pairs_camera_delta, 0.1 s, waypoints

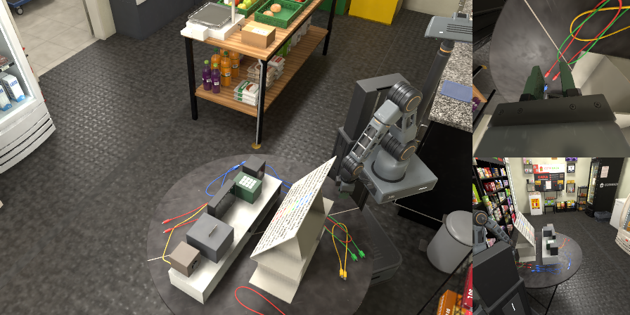R 488 161 1768, -1 69 72, -14 71 -69, 30. Base. Camera 1535, 1 -70 -72

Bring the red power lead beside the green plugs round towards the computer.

position x=+15 y=+38 z=-22 rotation rx=-0.2 ry=-9.4 rz=-9.6 grip=+1 | base forward=+0 left=+0 turn_left=+0.0
